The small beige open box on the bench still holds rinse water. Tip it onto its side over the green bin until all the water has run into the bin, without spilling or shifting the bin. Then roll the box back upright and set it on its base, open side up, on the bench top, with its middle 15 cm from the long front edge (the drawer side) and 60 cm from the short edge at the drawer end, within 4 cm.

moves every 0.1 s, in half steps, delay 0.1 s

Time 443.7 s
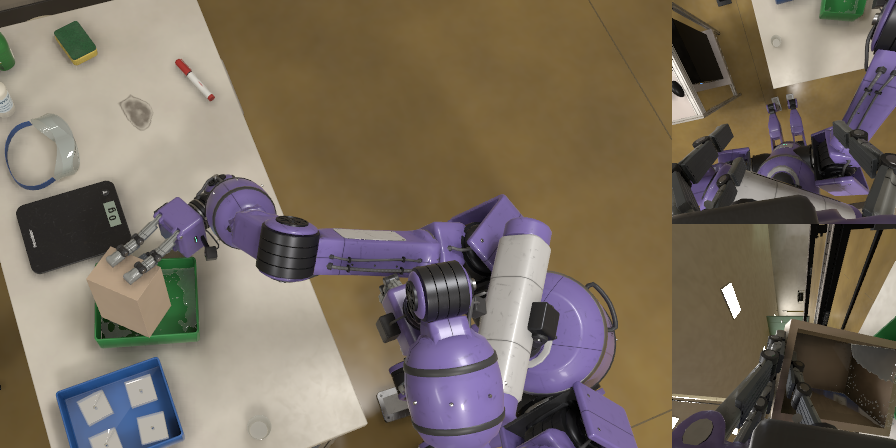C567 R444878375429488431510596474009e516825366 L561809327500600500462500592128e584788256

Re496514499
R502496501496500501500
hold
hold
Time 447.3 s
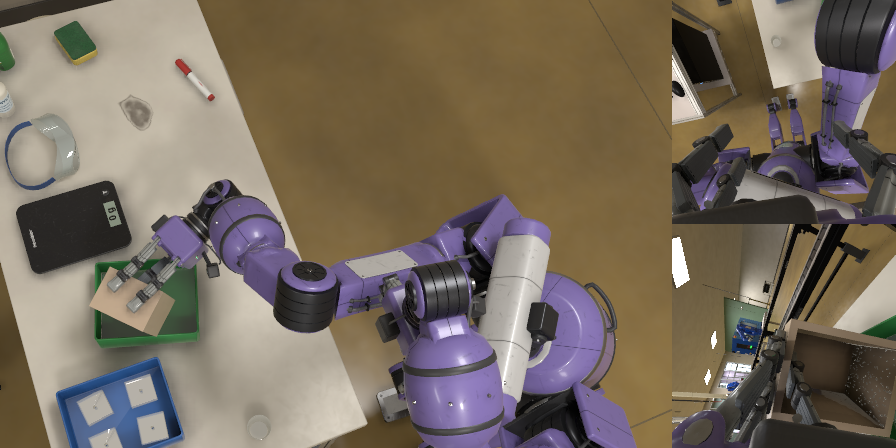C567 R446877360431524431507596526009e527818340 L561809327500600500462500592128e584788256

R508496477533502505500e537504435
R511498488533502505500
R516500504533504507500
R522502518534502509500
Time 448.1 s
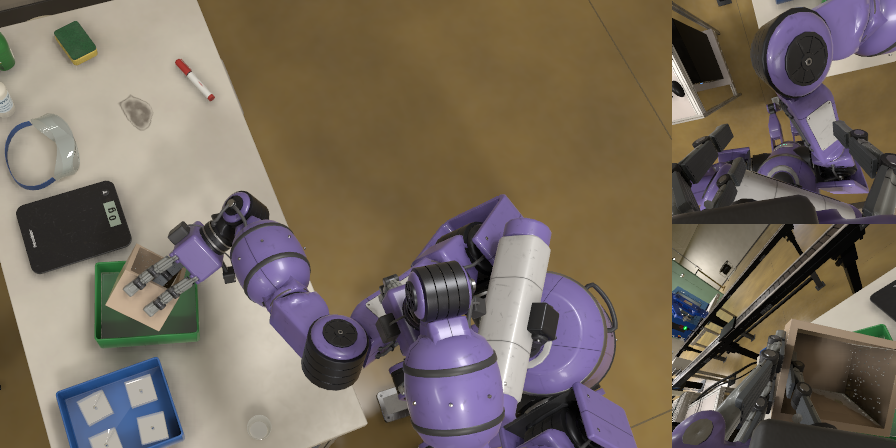C567 R455879365428548451498570571009e536823324 L561809327500600500462500592128e584788256

R539516574529486500500
R538520580529486498500
R535520577529486493500
R530522573528486488500
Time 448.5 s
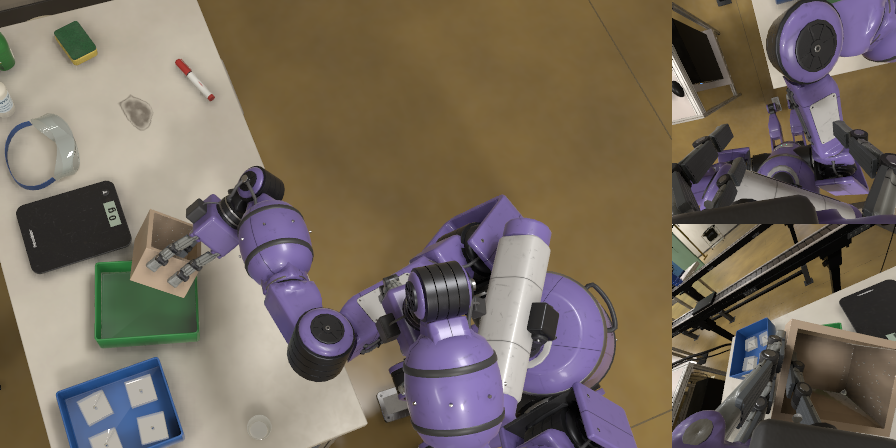C567 R464883381433560456491552585009e528828331 L561809327500600500462500592128e584788256

R524524566526486484500e474506539
R521524563525486480500e479498535
R521524558525486480500e481512527
R525526557526486484500e481530520
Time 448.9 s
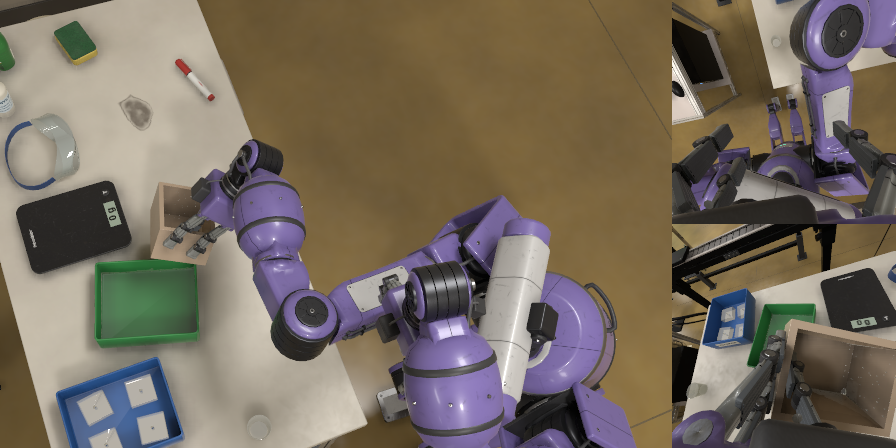C567 R469889396447576462487536592009e523831339 L561809327500600500462500592128e584788256

R525530555527484486500e483536513
R526536553528484483500e485538513
R525540551527484486500e488542508
R527548548526482490500
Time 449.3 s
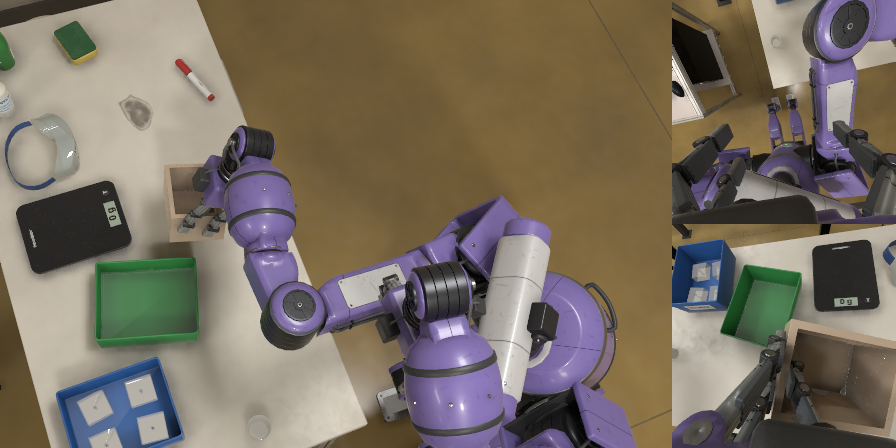C567 R475896408462589474479519596009e519839343 L561809327500600500462500592128e584788256

R527560548525480495500
R527572548522480498500
R523576541517486501500
R518574534511492503500
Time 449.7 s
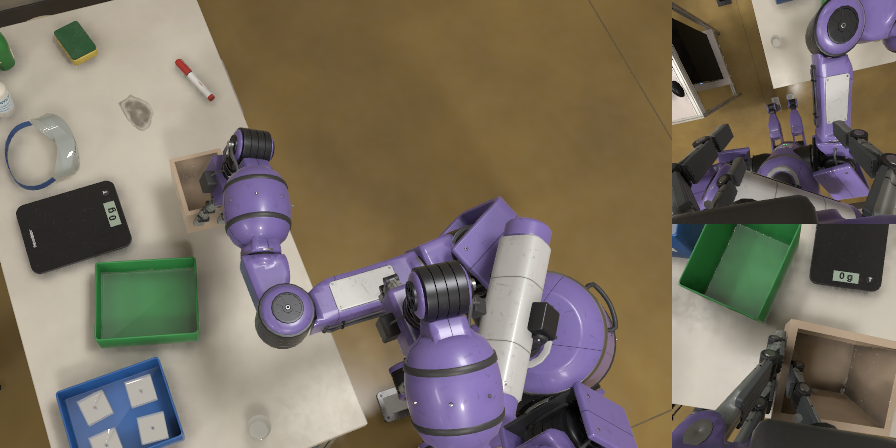C567 R480911419468593484464504593009e516852346 L561809327500600500462500592128e584788256

R512560519506496500500
R506542507
R500528500502500501500
R500518500
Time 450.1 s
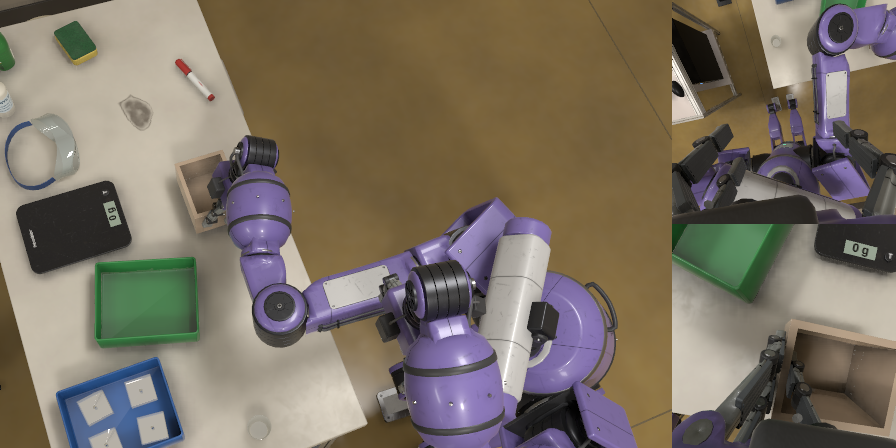C567 R482924422469594486462501592009e516859348 L561809327500600500462500592128e584788256

hold
R502502499
hold
hold
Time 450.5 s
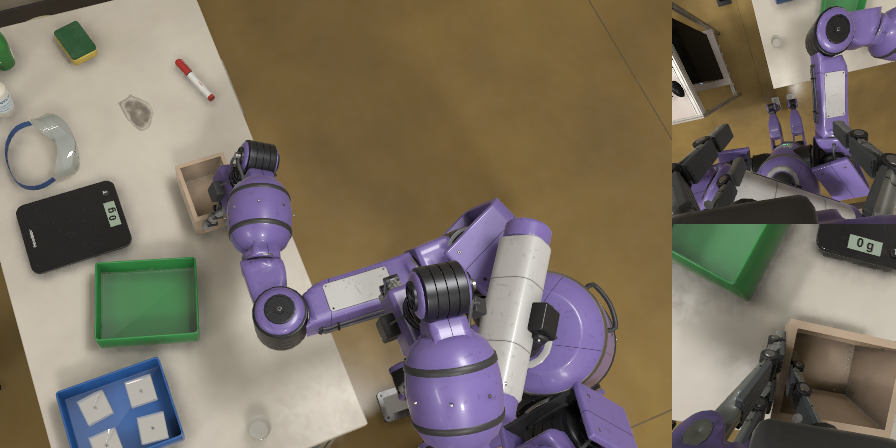C567 R482925422468594487462500592009e516860348 L562809327500600500462500592128e584788256

hold
R500498500
hold
hold
